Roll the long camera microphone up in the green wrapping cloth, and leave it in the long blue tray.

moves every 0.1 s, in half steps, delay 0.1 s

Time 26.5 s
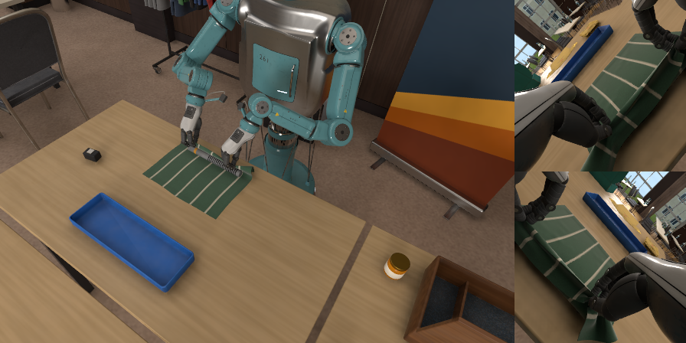C547 R449700468500600499459499409000t517542622i521557624m505556624e433676555 L485700444500600499569501572000t516457623i521444625m505447623e571678465

R471514455 L470514456
R473520459 L474520461
R479522468 L481522469
R484520478i499495499m500499500 L485520477m500501500
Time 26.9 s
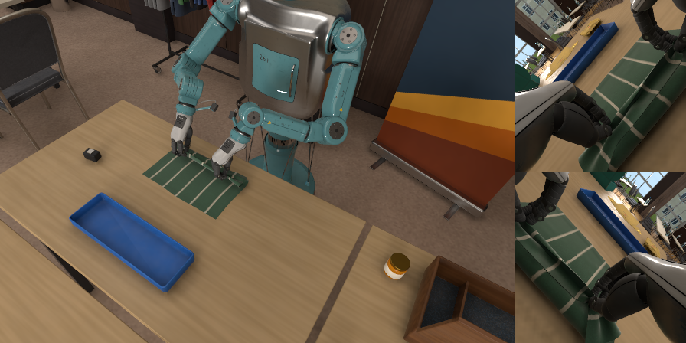C547 R443702458500600499459499409000t517542622i521557624m505556624e434674549 L479702435500600499569501572000t516457623i521444625m505447623e565675463

R489512487t499503499i499496499m500500501 L489512485t500495498i499505498m500500501
R494504491t499495501i500502500m500504501 L493504490t499502500i500501499m500497501
R496500492t499489502i500506501m500507501 L496500492t499511501i500493500m500490501
R495494494t499491502i500505501m500505501 L496496495t499508501i500497500m500495501
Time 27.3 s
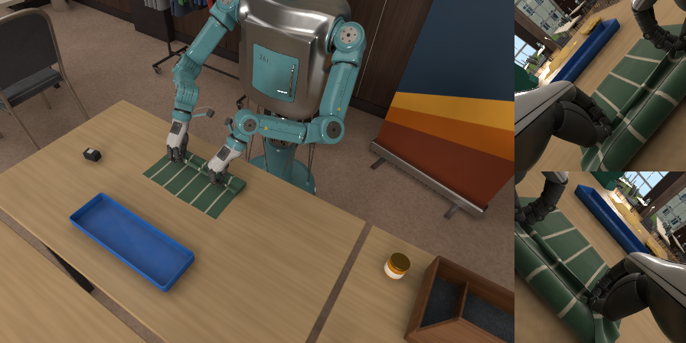C547 R440705455500600499459499409001t516541622i521557624m505557624e435674547 L476705431499600499569501572000t516458623i521444625m505447624e563675463

R496476495t499490501i500507501m500506500 L496478495t500512501i500491501m500492501
R496460495t500496500i500503500m500503500 L496460495t500505501i500497501m500497501
R500452500t500494500i500505500m500505500 L500452500t500507500i500493500m500493500
R503456507 L504456505
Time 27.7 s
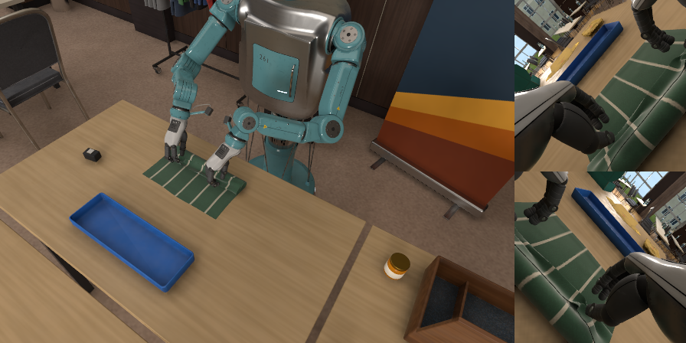C547 R439700454500600499459498409019t515530624i521564625m505564625e434672546 L475701430499600499569502572017t515469624i521437625m505438625e561673462

R503474507 L504472505
R502492504 Lt500502500
hold
R500500500 L500500500
